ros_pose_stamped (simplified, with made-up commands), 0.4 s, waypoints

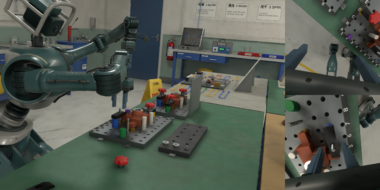R 383 -37 116, 1 0 -100, -88 47 0, 40. L 425 225 263, 0 0 -100, 0 -100 0, 110. Base. Camera 376 -1268 467, 8 97 -24, 100 -7 7
right_pose: {position: {x: 0.3833, y: -0.0370, z: 0.1158}, orientation: {x: -0.512, y: 0.859, z: 0.000, w: 0.003}}
right_gripper: {position: 0.0398}
left_pose: {position: {x: 0.4245, y: 0.2254, z: 0.2635}, orientation: {x: 1.000, y: 0.000, z: 0.000, w: 0.000}}
left_gripper: {position: 0.1100}
base: {forward: 0.0000, left: 0.0000, turn_left: 0.000}

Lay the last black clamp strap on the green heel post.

right_pose: {position: {x: 0.3838, y: -0.0377, z: 0.1221}, orientation: {x: -0.516, y: 0.856, z: 0.002, w: 0.003}}
left_pose: {position: {x: 0.4246, y: 0.2253, z: 0.2634}, orientation: {x: 1.000, y: 0.000, z: 0.000, w: 0.000}}
base: {forward: -0.0001, left: 0.0000, turn_left: 0.000}
